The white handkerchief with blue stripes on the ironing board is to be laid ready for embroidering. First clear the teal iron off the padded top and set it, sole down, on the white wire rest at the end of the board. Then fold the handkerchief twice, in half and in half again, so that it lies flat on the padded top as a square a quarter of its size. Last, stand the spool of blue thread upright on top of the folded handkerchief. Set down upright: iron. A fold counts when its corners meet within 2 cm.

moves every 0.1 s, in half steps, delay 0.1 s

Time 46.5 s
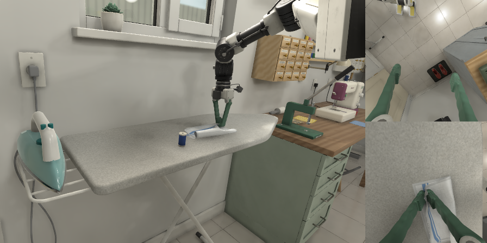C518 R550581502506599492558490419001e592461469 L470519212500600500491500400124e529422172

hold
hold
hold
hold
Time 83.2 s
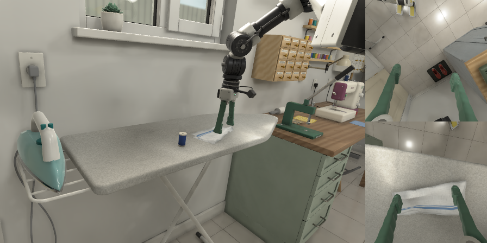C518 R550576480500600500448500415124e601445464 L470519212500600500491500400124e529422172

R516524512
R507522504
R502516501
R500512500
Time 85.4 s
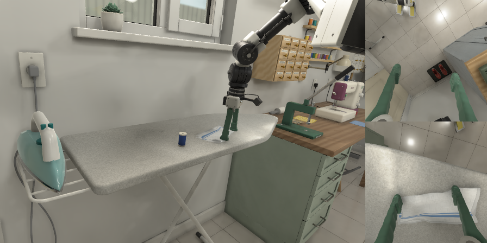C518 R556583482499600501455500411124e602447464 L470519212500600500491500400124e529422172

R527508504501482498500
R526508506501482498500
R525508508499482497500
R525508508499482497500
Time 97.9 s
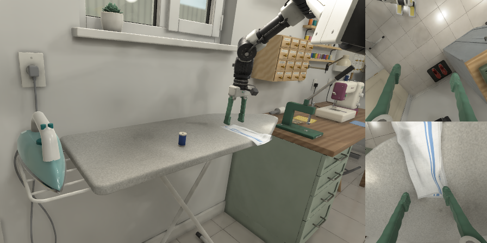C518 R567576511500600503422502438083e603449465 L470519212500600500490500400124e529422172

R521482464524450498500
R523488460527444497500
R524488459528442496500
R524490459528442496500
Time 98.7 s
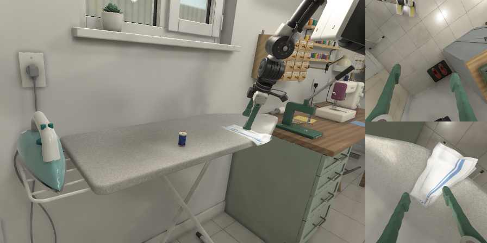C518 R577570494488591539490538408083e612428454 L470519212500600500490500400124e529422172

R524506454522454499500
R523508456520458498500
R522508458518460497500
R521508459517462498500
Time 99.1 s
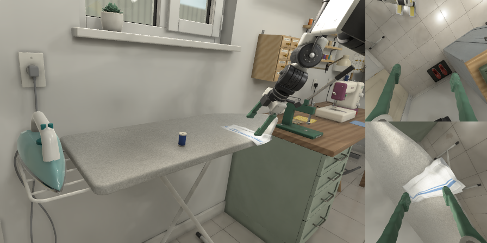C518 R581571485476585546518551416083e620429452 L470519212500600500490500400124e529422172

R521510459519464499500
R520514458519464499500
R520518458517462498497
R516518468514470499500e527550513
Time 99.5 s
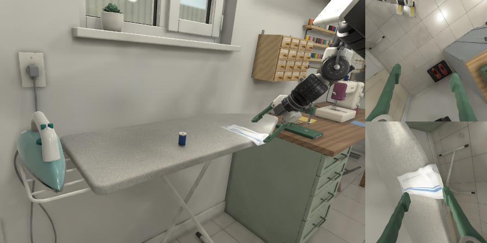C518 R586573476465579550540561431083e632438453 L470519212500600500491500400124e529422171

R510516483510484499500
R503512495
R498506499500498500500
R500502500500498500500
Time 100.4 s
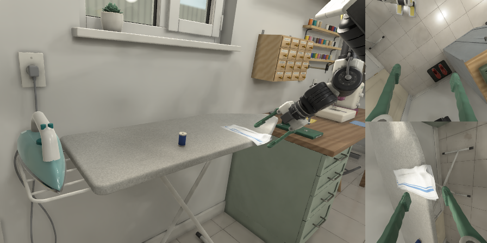C518 R588577472458576549550565442080e635447455 L470519212500600500490500400124e529422172

R495532504
R495536509497500501500
R489528515
R483516520
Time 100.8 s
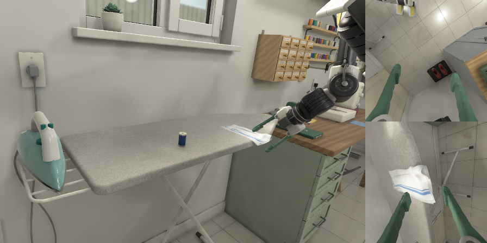C518 R587582472458576549550565442080e633453458 L470519212500600500490500400124e529422172

R480506523
R478500522
R482500519
R488500516501500498481
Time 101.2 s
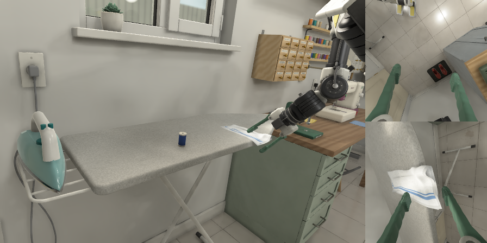C518 R583585477458577548550564442080e631453459 L470519212500600500491500400124e529422172

R497494505
R503488495500500500460
R508486491
R511488490500500500460
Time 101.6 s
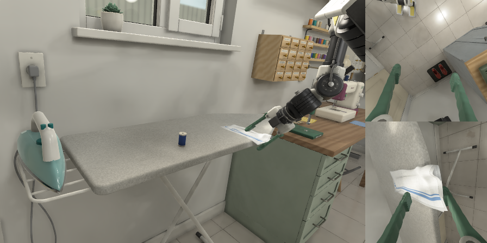C518 R582584479458577549550564442077e631452459 L470519212500600500490500400124e529422172

R511492490500500500462
R509496489500500500460
R509500489500500500470
R509502489
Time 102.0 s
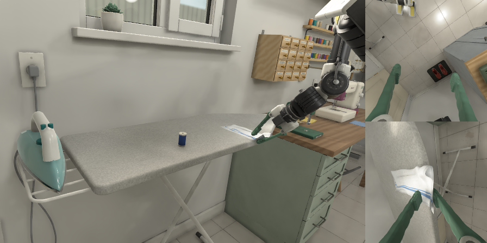C518 R584582477458577549550564442015e632450458 L470519212500600500490500400124e529422172

R507502492
hold
R500500500
hold
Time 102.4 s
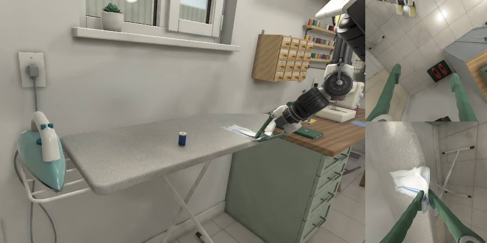C518 R585582475458577549550564442002e632451458 L470519212500600500490500400124e529422172

hold
hold
hold
R500498500493500496500
R497494501487500490500
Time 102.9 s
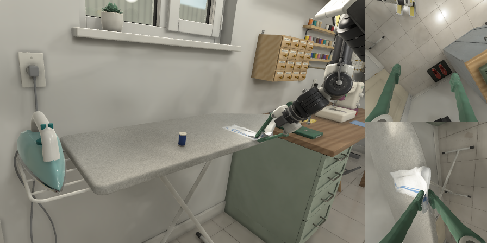C518 R585582475458577548550564442002e632451458 L470519212500600500491500400124e529422172

R496488502483500485500
R496486502479500481500
R499484502474500478500
R498482503472500477500
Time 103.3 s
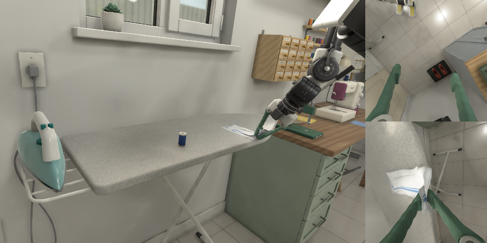C518 R584579476467587538556550434002e627439455 L470519212500600500490500400124e529422172

R498480508473500475500
R494480510473500475500
R489478515475500476500
R483474520474500478500
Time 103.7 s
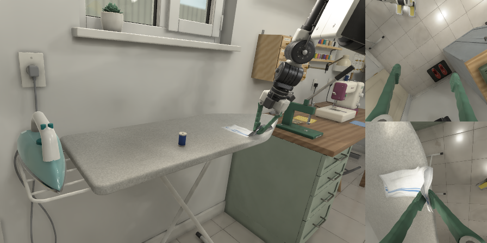C518 R584575477483597519563525427002e616427452 L470519212500600500490500400124e529422172

R479474527474500478500
R476478530475500479500
R475484532479500481500
R473490535483500485500
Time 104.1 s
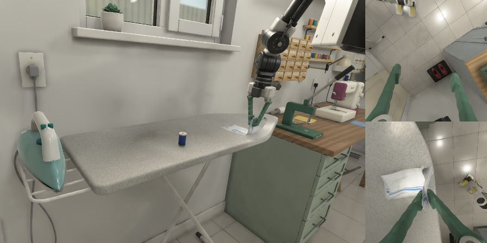C518 R579570483499600501565502424002e605424452 L470519212500600500490500400124e529422172

R470496536485500486500
R472502537486500487500
R474510533490500489500
R474518533492500493500
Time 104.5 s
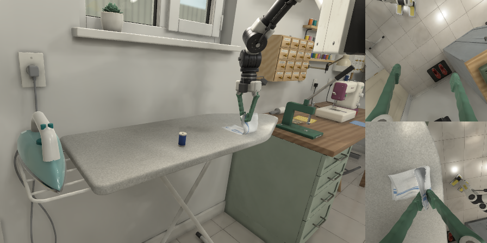C518 R573569491509599489564486425002e595430457 L470519212500600500490500400124e529422172

R476516530494500494500
R484512523
R491506511498498499500
R496502502
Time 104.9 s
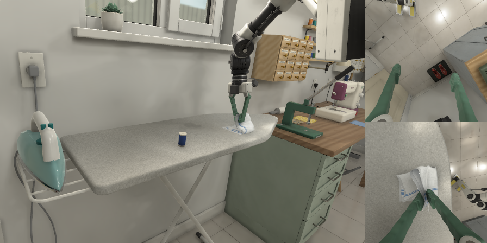C518 R569572496512598485564481425002e588438461 L470519212500600500490500400124e529422172

R500500500500500500500
hold
hold
hold
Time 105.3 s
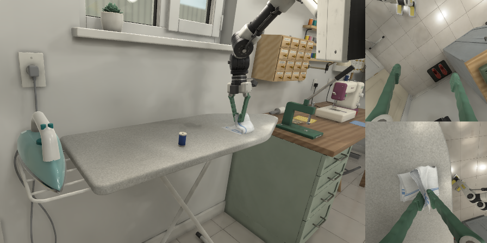C518 R569572496512598485564481426002e588439461 L470519212500600500490500400124e529422172

hold
hold
hold
hold
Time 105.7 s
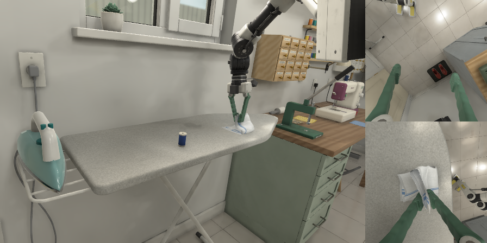C518 R569572496512598485564481426002e588439461 L470519212500600500491500400124e529422172

hold
hold
hold
hold
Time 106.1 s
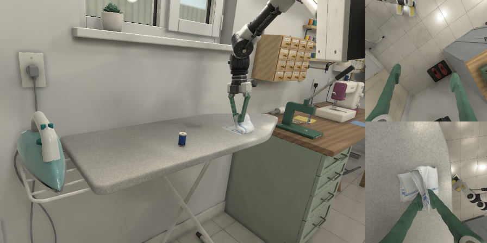C518 R569572496512598485564481426002e588439461 L470519212500600500491500400124e529422172

hold
hold
hold
hold
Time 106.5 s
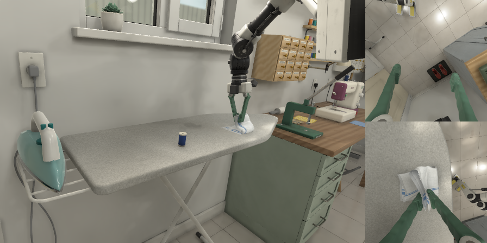C518 R569572496512598485564481426002e588439461 L470519212500600500490500400124e529422172

hold
hold
hold
hold
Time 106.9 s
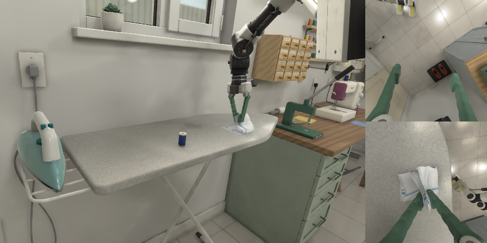C518 R569572496512598485564481426002e588439461 L470519212500600500490500400124e529422172

hold
hold
hold
hold
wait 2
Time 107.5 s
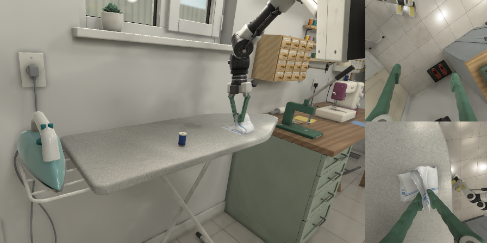C518 R569572496512598485564481426002e588439461 L470519212500600500490500400124e529422172

hold
hold
hold
hold
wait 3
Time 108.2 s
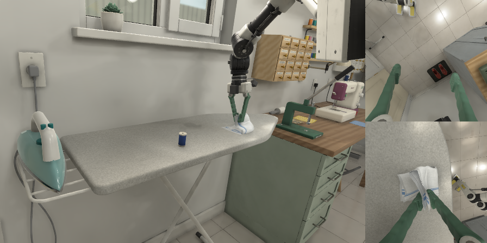C518 R569572496512598485564481426002e588439461 L470519212500600500490500400124e529422172

hold
hold
hold
hold
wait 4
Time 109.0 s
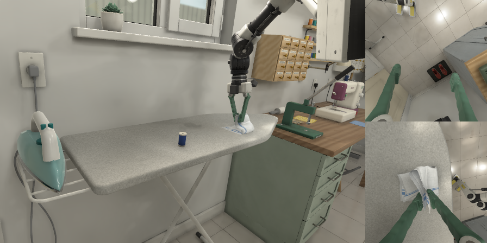C518 R569572496512598485564481426002e588439461 L470519212500600500490500400124e529422172

hold
hold
hold
hold
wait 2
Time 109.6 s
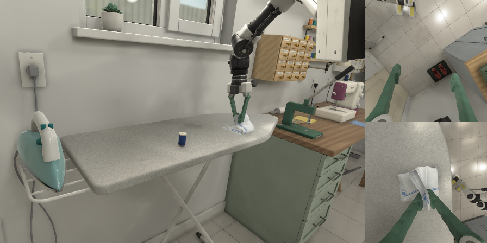C518 R569572496512598485564481426002e588439461 L470519212500600500490500400124e529422172

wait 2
R500502500
R497506505
R492510509
R489516515
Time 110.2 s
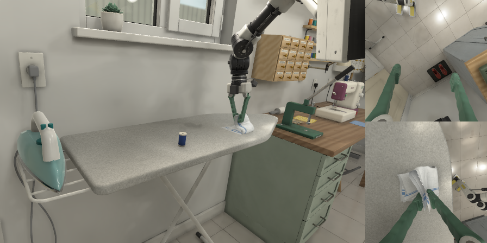C518 R569572497512598485564481426002e587440462 L470519212500600500490500400124e529422172

R485522517
R487526518503500502500
R489526515505500503500
R489522510
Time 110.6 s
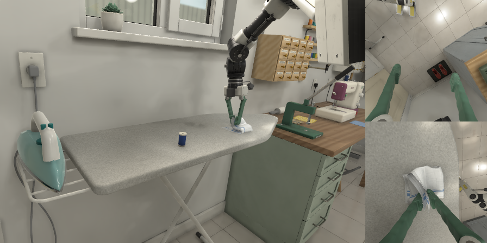C518 R566577500512598486564481426002e585445464 L470519212500600500490500400124e529422172

R493516508503500502500
R497508505
hold
hold
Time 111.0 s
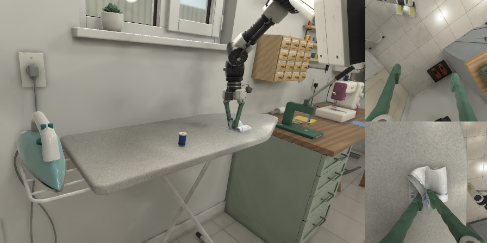C518 R565581502511599488564484425002e585448465 L470519212500600500490500400124e529422172

hold
hold
hold
hold
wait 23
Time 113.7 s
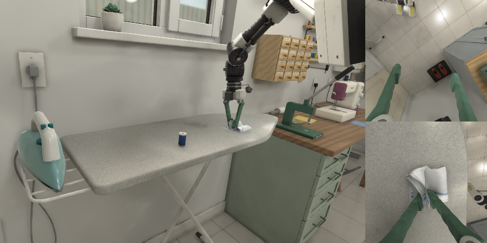C518 R564581502510599488564484425002e585448465 L470519212500600500490500400124e529422172

hold
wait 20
R496500502502500504510
R494500506506500506518
R492500509511500509500
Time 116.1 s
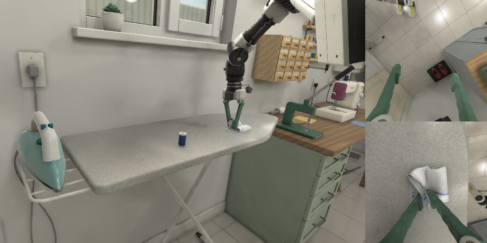C518 R564581502509599489565485425002e586447465 L470519212500600500490500400124e529422172

R491498511514500513532
R490498513515500514500
R489496515517500515526
R487496514517500515500
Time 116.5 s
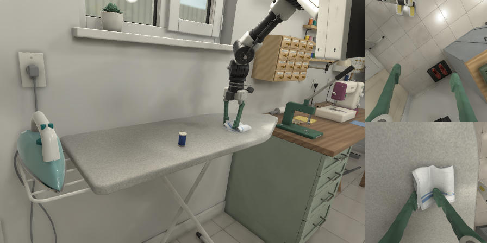C518 R562580505500600500565499424037e591445464 L470519212500600500491500400124e529422172

R486496515515500514521
R487496514514500513500
R489494515514500513513
R491494511511500509500
